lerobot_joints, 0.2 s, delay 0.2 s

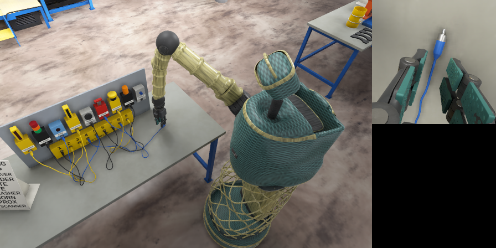R joints 136 23 -31 122 35 -11 71, 475 -557 69, 0 0 -100, -61 80 0, 30. Torso joints 703. Base. Camera 684 604 1433, -21 -61 -76, -95 32 1
{"j1.pos": 135.9, "j2.pos": 23.5, "j3.pos": -30.9, "j4.pos": 122.5, "j5.pos": 34.6, "j6.pos": -11.1, "j7.pos": 71.0, "grip.pos": 27, "t1.pos": 703.4, "forward.pos": 0.0, "left.pos": 0.0, "turn_left.pos": 0.0}

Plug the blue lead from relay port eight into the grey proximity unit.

{"j1.pos": 135.6, "j2.pos": 24.2, "j3.pos": -30.4, "j4.pos": 122.4, "j5.pos": 34.6, "j6.pos": -10.1, "j7.pos": 70.6, "grip.pos": 27, "t1.pos": 703.3, "forward.pos": 0.1, "left.pos": 0.0, "turn_left.pos": 0.0}
